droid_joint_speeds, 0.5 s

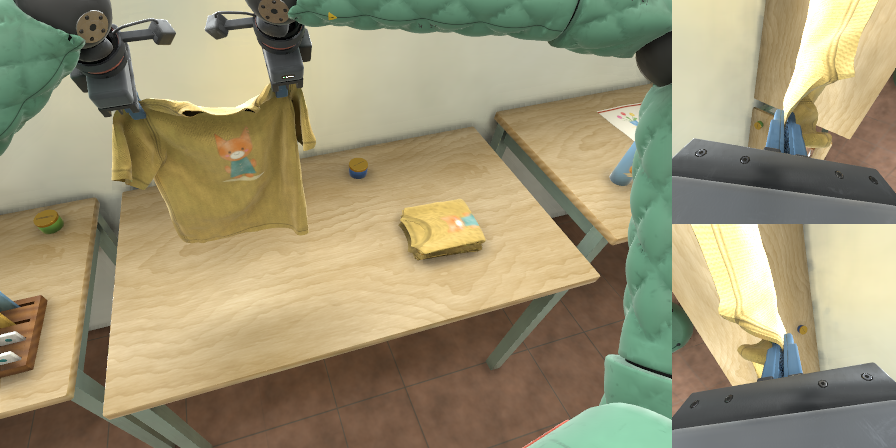R joints 131 24 -101 97 -77 83 -19, 749 36 1363, 43 0 -90, 90 0 43, 3. L joints 108 51 -71 105 89 -104 -36, 748 270 1364, 43 0 -90, -90 -1 -43, 3. Torso joints 636. Base. Camera 138 112 1725, 62 -18 -77, -28 -96 0

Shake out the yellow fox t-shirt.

[0.11, 0.03, 0.07, 0.01, 0.09, 0.09, 0.00, 1.00, 0.14, -0.04, 0.04, -0.01, 0.11, -0.12, 0.05, 0.95, 0.003, 0.002, -0.001, 0.003]
